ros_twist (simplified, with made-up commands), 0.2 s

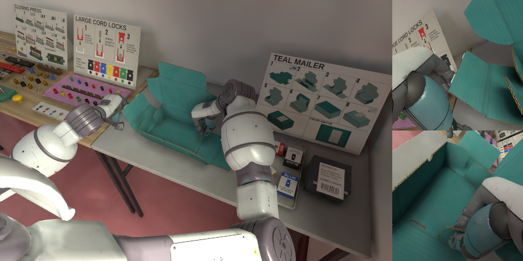R 675 -157 847, 2 0 -100, 4 100 0, 0, tips 22 48 152, 25 64 155, 9 56 79. L 589 172 881, 32 14 -94, -87 -35 -35, 74, tips 21 -11 153, 30 -105 155, 6 -105 154. Base. Camera 109 -414 1548, 59 30 -74, 42 -90 -3

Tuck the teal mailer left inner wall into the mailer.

right_twist: {linear: {x: 0.000, y: 0.000, z: 0.000}, angular: {x: 0.00, y: 0.00, z: 0.00}}
right_gripper: {position: 0.000}
right_thumb: {thumb_x: 0.000, thumb_y: 0.000, thumb_z: 0.000}
right_index: {index_x: 0.000, index_y: 0.000, index_z: 0.000}
right_middle: {middle_x: 0.000, middle_y: 0.000, middle_z: 0.000}
left_twist: {linear: {x: 0.002, y: 0.002, z: 0.000}, angular: {x: 0.00, y: 0.00, z: 0.00}}
left_gripper: {position: 0.074}
left_thumb: {thumb_x: 0.000, thumb_y: 0.000, thumb_z: 0.000}
left_index: {index_x: 0.000, index_y: 0.000, index_z: 0.000}
left_middle: {middle_x: 0.000, middle_y: 0.000, middle_z: 0.000}
cmd_vel: {linear: {x: 0.000, y: 0.000}, angular: {z: 0.00}}
